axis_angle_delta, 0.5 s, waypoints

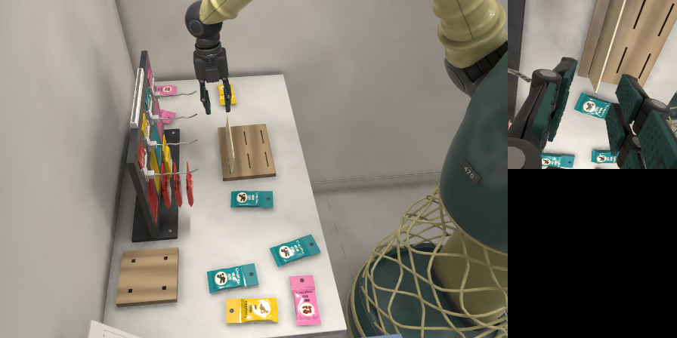R 684 -418 233, -5 9 -99, -98 18 7, 40. Base. Camera 836 439 951, -19 -63 -75, -96 28 0

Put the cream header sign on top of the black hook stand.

position: -4.3 -2.0 -11.5; rotation: -0.30 -0.95 0.07 12.7
